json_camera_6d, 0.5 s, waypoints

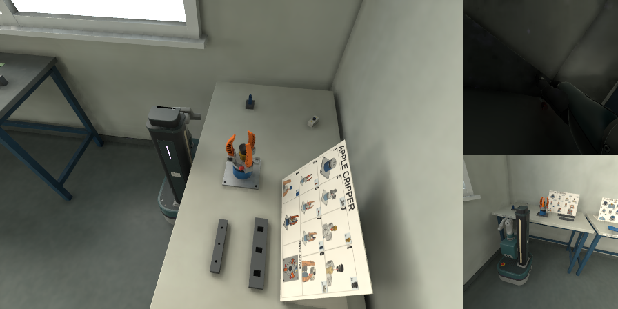R 480 103 2013, 51 12 85, 63 -73 -27, 0, tips 64 96 79, 23 81 105, 5 84 112, -13 78 106, -32 69 91. Base. Camera 1653, -1 -61 -79
{"arm": {"position": [0.480, 0.103, 2.013], "rotation": [-0.589, -0.672, 0.449, 0.627, -0.730, -0.271], "gripper": 0.000, "thumb": [0.064, 0.096, 0.079], "index": [0.023, 0.081, 0.105], "middle": [0.005, 0.084, 0.112], "ring": [-0.013, 0.078, 0.106], "little": [-0.032, 0.069, 0.091]}, "base": [0.000, 0.000, 0.000]}

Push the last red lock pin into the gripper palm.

{"arm": {"position": [0.479, 0.108, 2.019], "rotation": [-0.589, -0.662, 0.463, 0.644, -0.731, -0.226], "gripper": 0.000, "thumb": [0.065, 0.095, 0.080], "index": [0.023, 0.080, 0.104], "middle": [0.005, 0.084, 0.111], "ring": [-0.013, 0.078, 0.106], "little": [-0.032, 0.069, 0.091]}, "base": [0.000, 0.000, 0.000]}
